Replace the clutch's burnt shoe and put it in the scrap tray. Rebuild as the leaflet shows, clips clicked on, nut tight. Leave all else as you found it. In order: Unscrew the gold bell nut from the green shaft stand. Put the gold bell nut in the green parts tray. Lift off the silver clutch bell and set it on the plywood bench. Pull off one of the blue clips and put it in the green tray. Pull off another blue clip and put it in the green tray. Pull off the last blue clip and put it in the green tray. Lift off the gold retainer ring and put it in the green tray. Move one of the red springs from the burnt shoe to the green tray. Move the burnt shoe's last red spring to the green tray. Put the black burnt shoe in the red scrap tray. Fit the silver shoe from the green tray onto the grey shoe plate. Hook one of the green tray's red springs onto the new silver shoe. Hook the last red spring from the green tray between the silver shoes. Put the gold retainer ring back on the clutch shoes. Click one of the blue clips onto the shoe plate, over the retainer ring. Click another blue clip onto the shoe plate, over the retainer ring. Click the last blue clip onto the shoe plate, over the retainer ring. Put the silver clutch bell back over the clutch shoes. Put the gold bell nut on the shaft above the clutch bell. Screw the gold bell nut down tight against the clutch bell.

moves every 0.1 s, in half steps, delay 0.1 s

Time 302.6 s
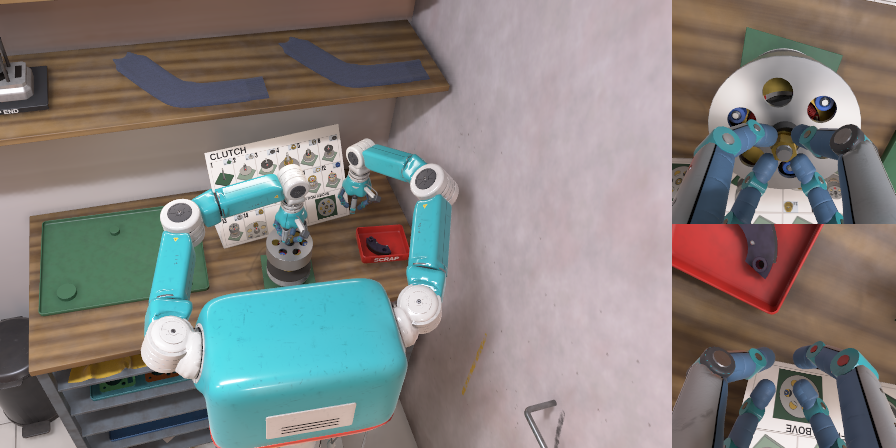C549 R547859578500600500401500513024t500481623i519500623m500519623r481500623e587778523 L500843532500600500476500403021t500518623i517500623m500483623r483500623e437797498

L501498498500386500500t500502500
L499496497502384501500m500499500e502506501
L499496497502382501500r499500500
L501498498501384498500
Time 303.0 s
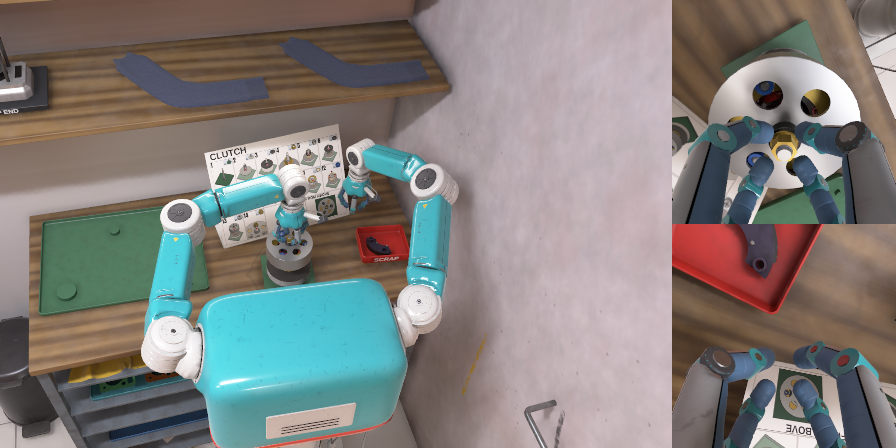C549 R547859578500600500401500513024t500481623i519500623m500519623r481500623e587778523 L500843532500600500557500418027t500520623i520500623m500480623r481500623e437797498

L501498498501382498500
L499498497500382500500
L499496497500384500500
L501496498502384501500
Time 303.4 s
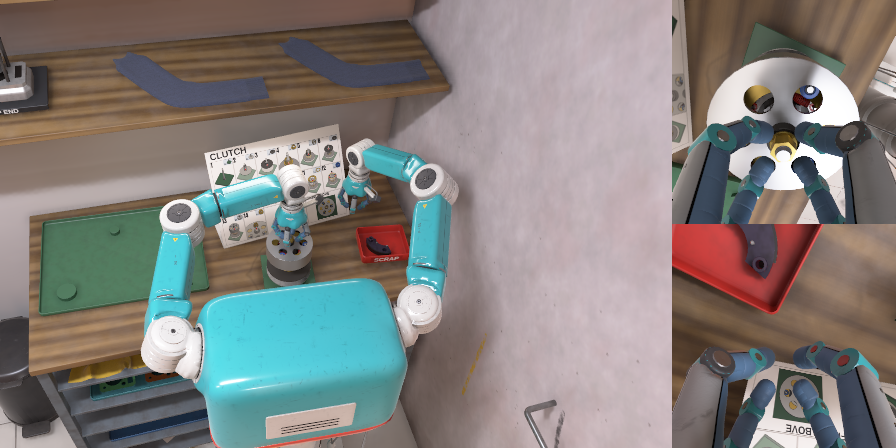C549 R547859578500600500401500513024t500481623i519500623m500519623r481500623e587778524 L500843532500600500600500491027t500520623i520500623m500480623r480500623e436797498

L501496498502382501500
L501498498500384500500
L499498497500384500500
L498498499500384500500
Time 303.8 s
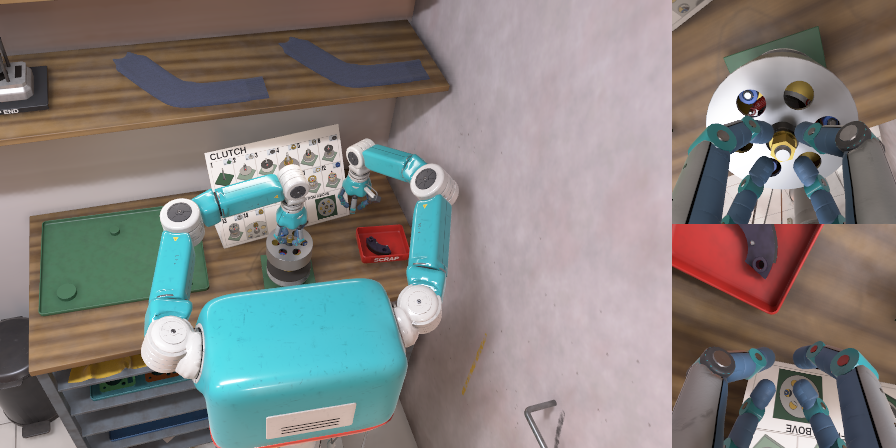C549 R547859578500600500401500513024t500481623i519500623m500519623r481500623e587778523 L500843532500600500571500570027t500520623i520500623m500480623r480500623e437796498

L501496498500384500500
L501496498500384500500e500508500
L501498498500384500500
L499498497500384500500
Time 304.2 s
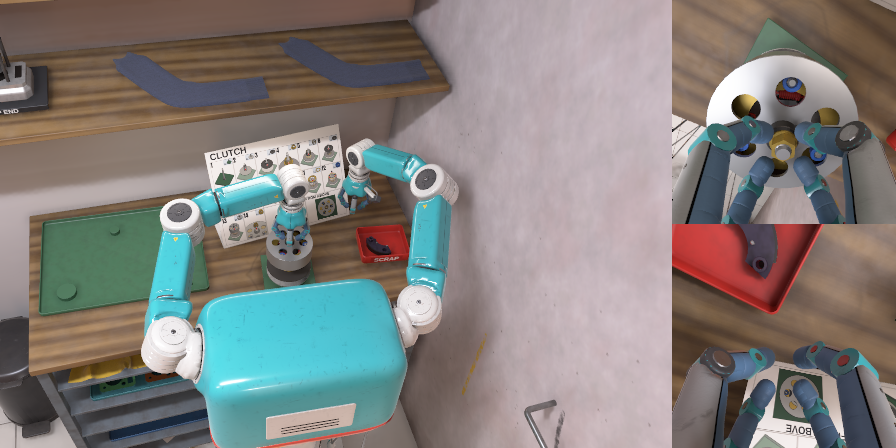C549 R547859578500600500401500513024t500481623i519500623m500519623r481500623e587779523 L500843532500600500492500600027t500520623i520500623m500480623r480500623e437796498

L499496497500382500500
L499498497500384500500
L501498498500384500500
L501496498500392500500
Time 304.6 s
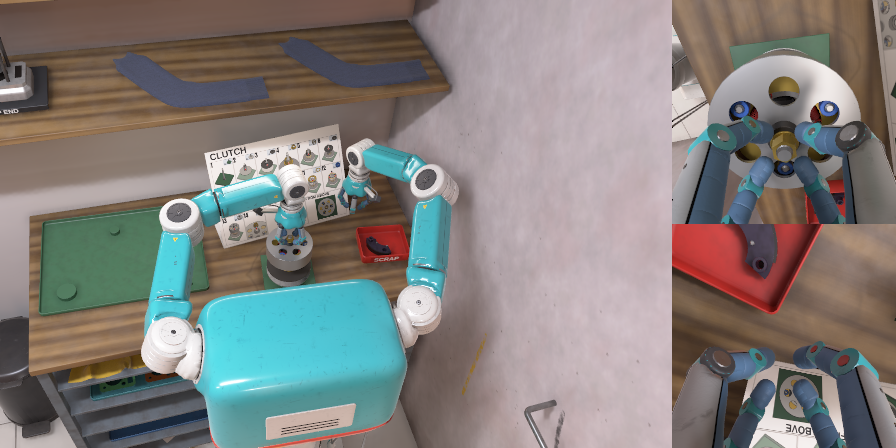C549 R547858578500600500401500514024t500481623i519500623m500519623r481500623e587779523 L500843532500600500418500558027t500520623i520500623m500480623r480500623e436796498

L501496498500432500500
L501498498502474501500
hold
hold
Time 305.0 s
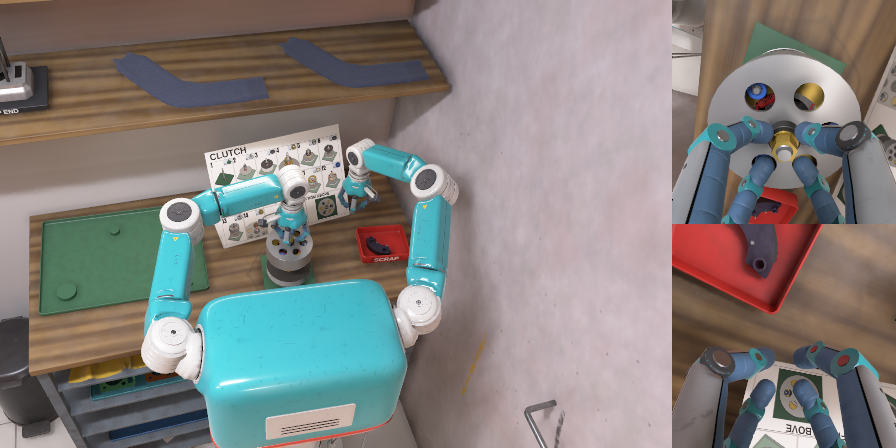C549 R547859578500600500401500514024t500481623i519500623m500519623r481500623e587779523 L500843532500600501402500519027t500520623i520500623m500480623r480500623e436796498

Lt500496500i496500500m500504500r504500500
Li495500500m500505500r505500500
Lt500496500i495500500
Lt500496500i494500500m500505500r505500500
Lt500496500i494500500m500505500r505500500
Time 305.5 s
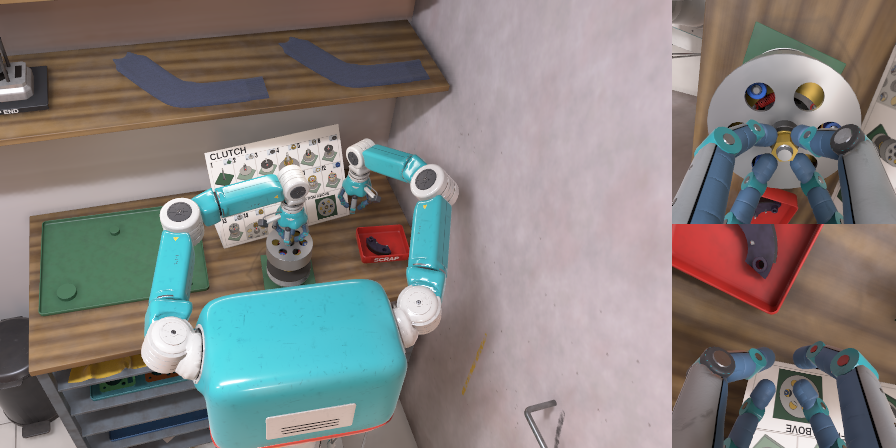C549 R547859578500600500401500513024t500481623i519500623m500519623r481500623e587779523 L500843532500600501402500520019t500516623i516500623m500484623r484500623e437796498

Lt500496500i499500499m500505500r501500500
Lt500501500i500500499m500505500
Lt500493496i488500494m500510495r512500494
Lt500481488i470500481m500526481r529500481
Lt500471478i460500465m500537465r540500465
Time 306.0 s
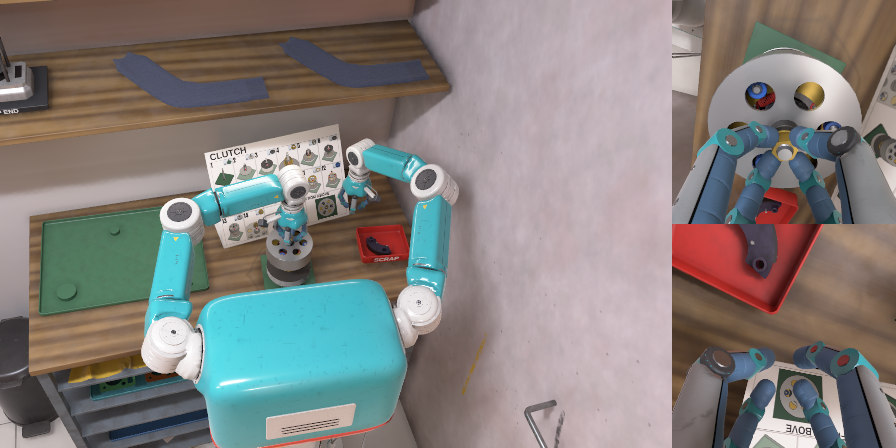C549 R547859578500600500401500513024t500481623i519500623m500519623r481500623e587779523 L500843532500600501402500520013t500514623i514500623m500488623r486500623e437796498

L498496499t500469476i459500460m500538461r541500460
Lt500470476i459500461m500537463r540500461
L498494499500508500500
L498496499500548500500
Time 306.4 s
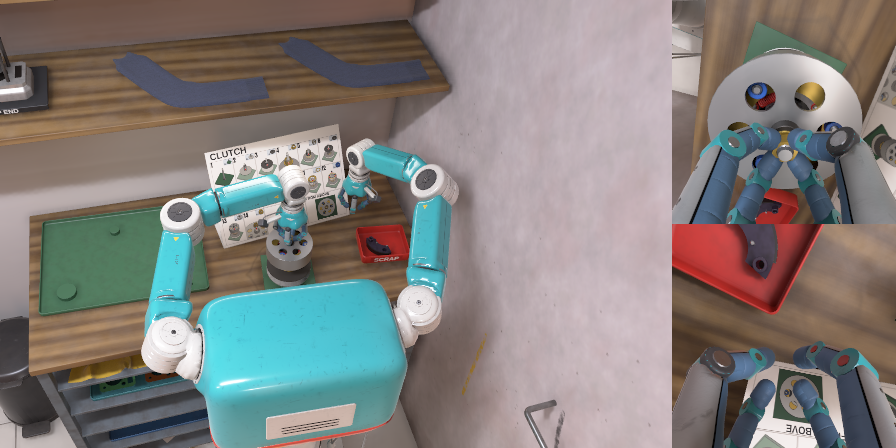C549 R547859578500600500401500513024t500481623i519500623m500519623r481500623e587779523 L500843532500600500402500520010t500513622i512500623m500489622r487500623e437796498

L498496499500590500500
L498496499500610500500
L498496499500614500500
L500496500500614500500
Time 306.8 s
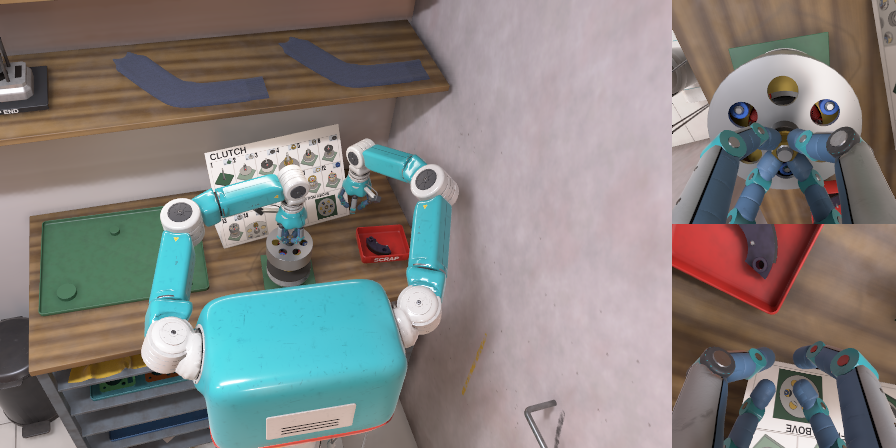C549 R547859578500600500401500514024t500481623i519500623m500519623r481500623e587779523 L500843532500600500435500576010t500513622i512500623m500489622r487500623e437796498

L500496500501614498500
L500496500501614498500
L500496500501614498500
L501496498500616500500
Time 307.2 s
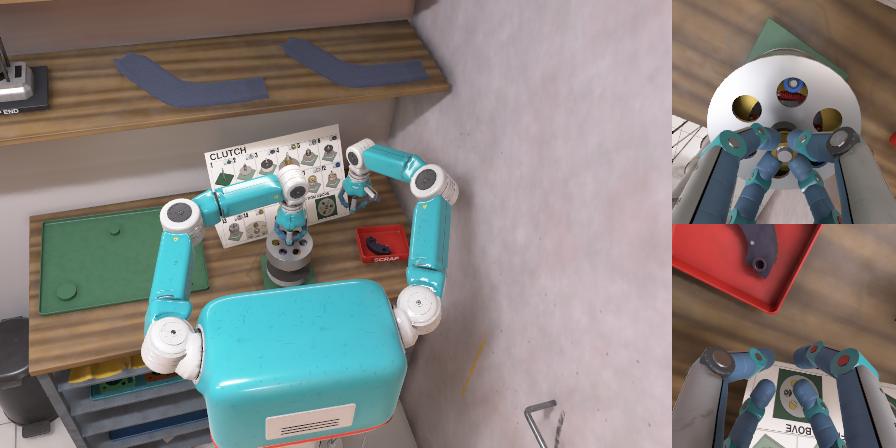C549 R547859578500600500401500514024t500481623i519500623m500519623r481500623e587779523 L500843532500600500514500599010t500513622i512500623m500489622r487500623e437796498

L501496498500614500500
L501496498501614498500
L501496498501614498500
L503496499498614499500
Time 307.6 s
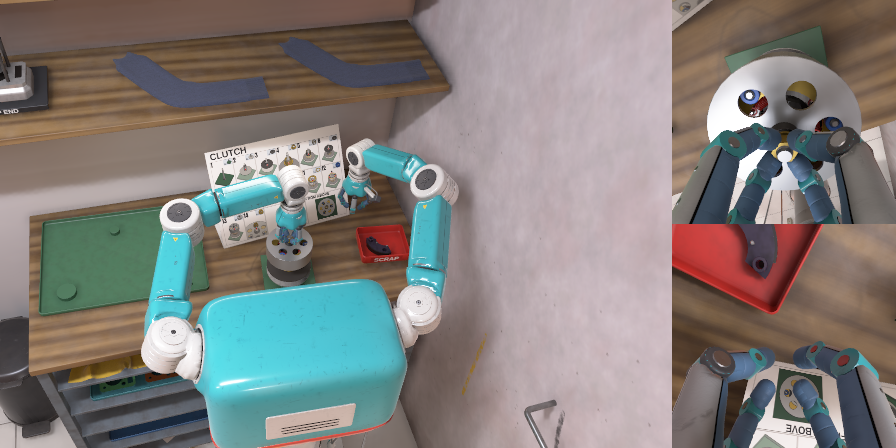C549 R547859578500600500401500514024t500481623i519500623m500519623r481500623e587779523 L500843532500600500584500554010t500513622i512500623m500489622r487500623e436796498

L503496499498614499500
L501496498500616500500
L502496497500614500500
L502496497500614500500
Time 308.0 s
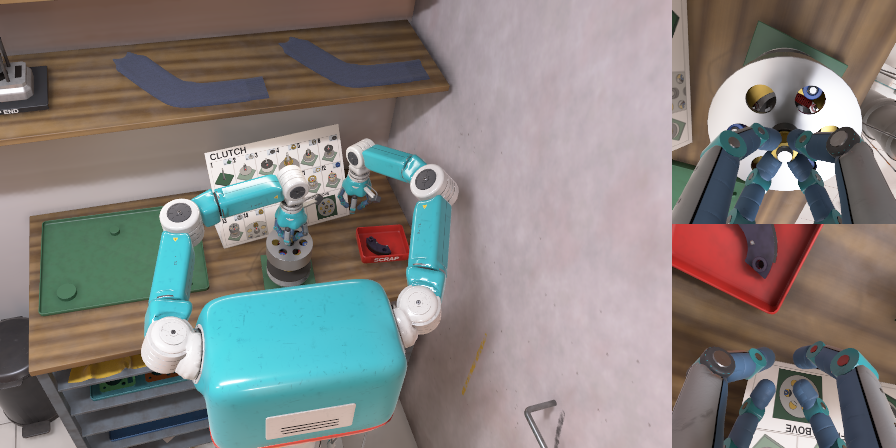C549 R547859578500600500401500513024t500481623i519500623m500519623r481500623e587779523 L500843532500600501596500472010t500513622i512500623m500489622r487500623e436797498

L502496497498614499500
L502496497498614499500i460501462m500538462
L502496497499616502500
L502496497499616502500
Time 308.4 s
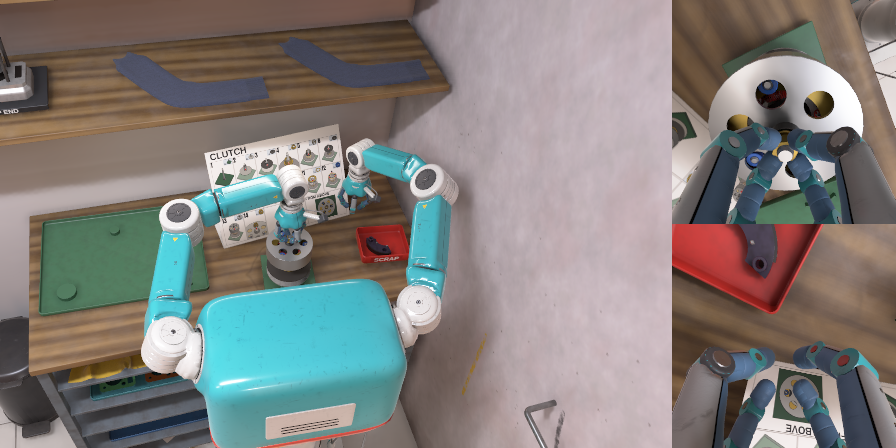C549 R547859578500600500401500513024t500481623i519500623m500519623r481500623e587779523 L500843533500600501543500409010t500514622i512500623m500490622r487500623e436797498

L503496492499608502500i460501462m500535465r539501462
L501496491499568502500i462501463m500534467r538501463
L497496491499528502500i462501465m500534468r540501462
Li466502468m500535466r543501460
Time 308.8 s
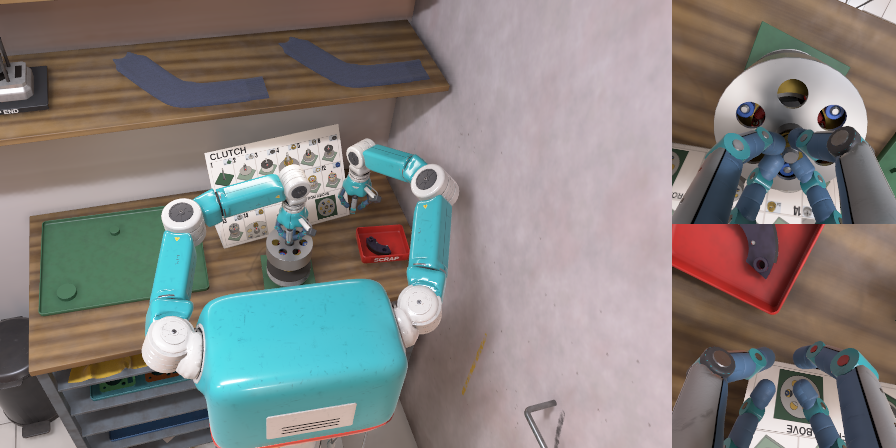C549 R547859578500600500401500513024t500481623i519500623m500519623r481500623e587779523 L501843533500600501483501402009t500513622i508500621m500491621r485500623e437797498

Li466502468r543501459
Lt500476484i472502478m499529476r536501473
Lt500491495i489501494m500512493r515501493
Lt500501500i501500500m500499500r499500500
Lt500502500i502500500m500498500r498500500
Lt500503500i503500500m500498500r497500500
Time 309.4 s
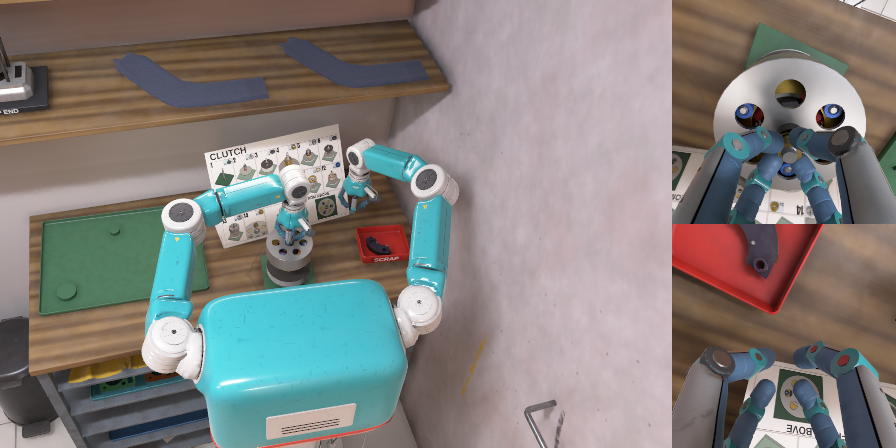C549 R547859578500600500401500514024t500481623i519500623m500519623r481500623e587779523 L501843533500600500481500402013t500515623i510500622m500488622r483500624e437796498

Lt500504499i503500499m500498499r496500499
Lt500507500i510500500m500492500r495500500
Li511500500m500491500r497500500
Lt500502501m500492501
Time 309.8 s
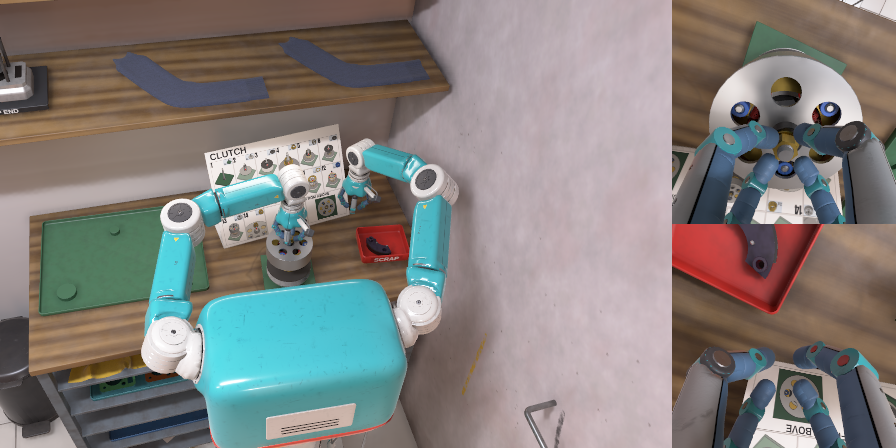C549 R547859578500600500401500514024t500481623i519500623m500519623r481500623e587779523 L500843532500600500481500402024t500521622i516500622m500483622r479500623e437797498

Li504500501m500496501
Lm500499501
hold
Li499500500m500501500
Lt500501500
L501496498
L501490498
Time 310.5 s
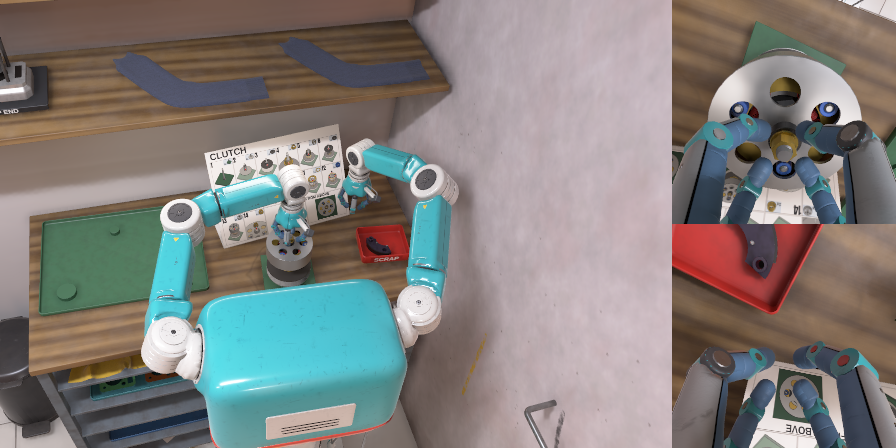C549 R547859578500600500401500513024t500481623i519500623m500519623r481500623e587779523 L500843532500600500481500402030t500522623i522500623m500478623r478500623e437797498

L502480497
L499470497
L499460497
L501454498
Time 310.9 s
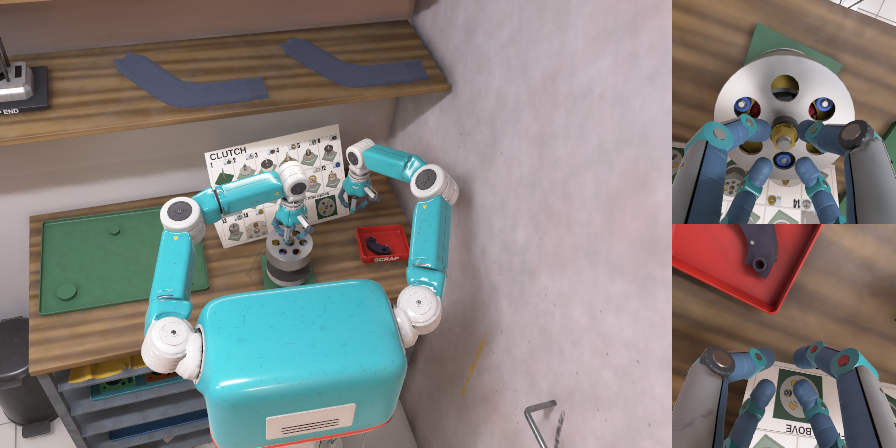C549 R547859578500600500401500513024t500481623i519500623m500519623r481500623e587779523 L500839532500600500481500402031t500522623i522500623m500478623r478500623e437795498

L501456498
L500472500
L498488499
hold
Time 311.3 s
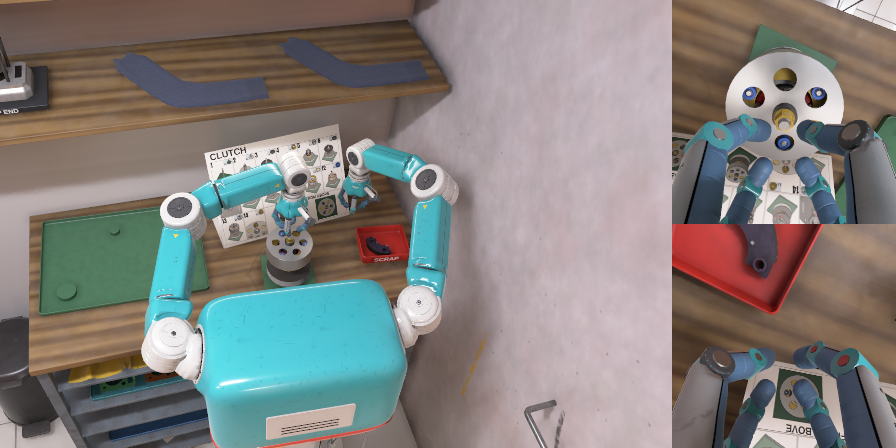C549 R547859578500600500401500514024t500481623i519500623m500519623r481500623e587779523 L500832532500600500481500402031t500522623i522500623m500478623r478500623e438790498

hold
L491484487500484500500t500504500i504500500m500496500r495500500
L479470474500466500500t500512500i512500500m500487500r487500500
L462472456501448498500t500519500i519500500m500481500r481500500e446472491
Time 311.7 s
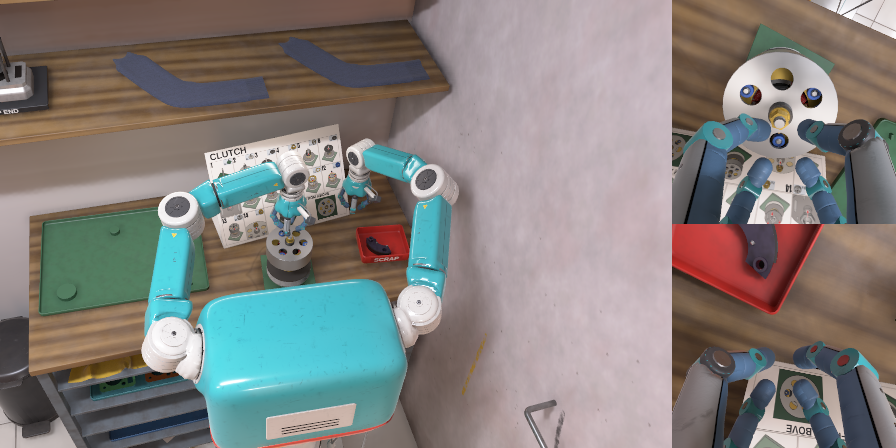C549 R547859578500600500401500514024t500481623i519500623m500519623r481500623e587779523 L498830531500600500490500401034t500524623i524500623m500477623r477500623e437790497

L445482441500436500500r484500500e426474486
L436490430500428500500
L435494427498426499500
L439494432498430499500
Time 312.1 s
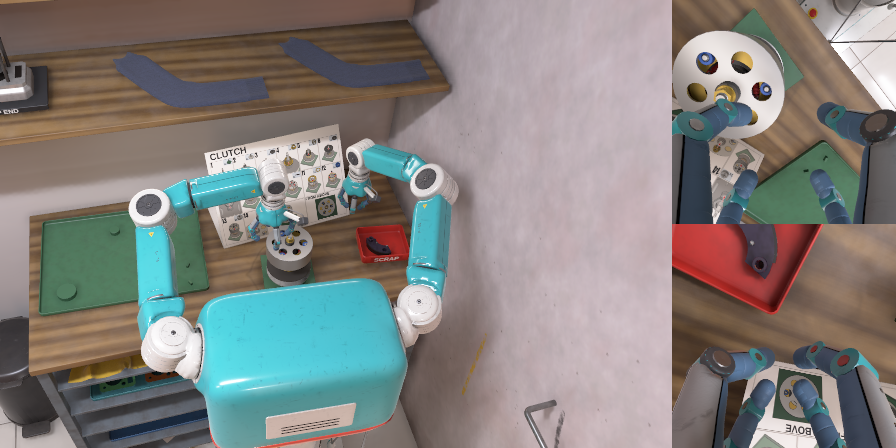C549 R547859578500600500401500513024t500481623i519500623m500519623r481500623e587778524 L486827518500600501537501407068t500541623i540500623m500460623r460500623e422785494

L445494438499438502500m500499500
L456494450499450502500
L470496466498462499500
L486498481498480499500
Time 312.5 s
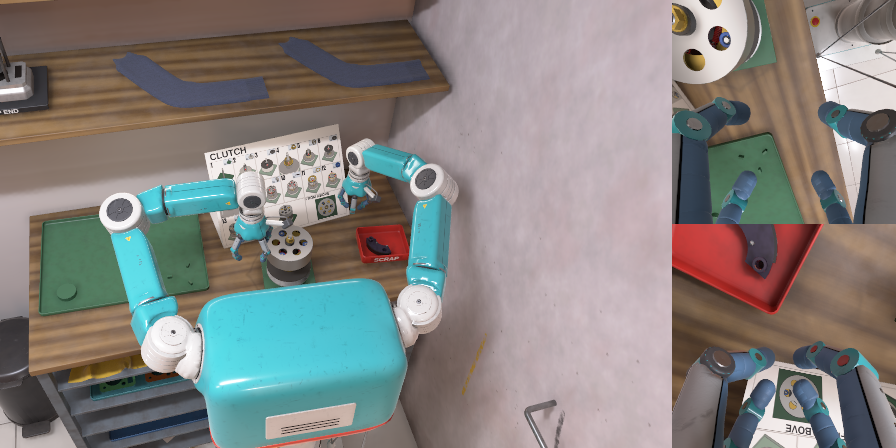C549 R547858578500600500401500513024t500481623i519500623m500519623r481500623e587778524 L475826506500600501572500431070t500542623i541500623m500459623r459500623e407783489

L495498492
hold
hold
hold
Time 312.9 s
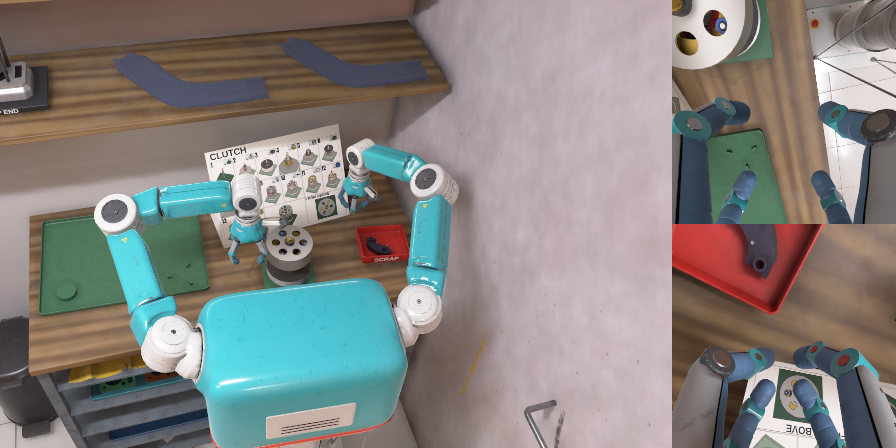C549 R547859578500600500401500514024t500481623i519500623m500519623r481500623e587778524 L474826505500600500576500435070t500542623i541500623m500459623r459500623e405783487

hold
hold
hold
hold
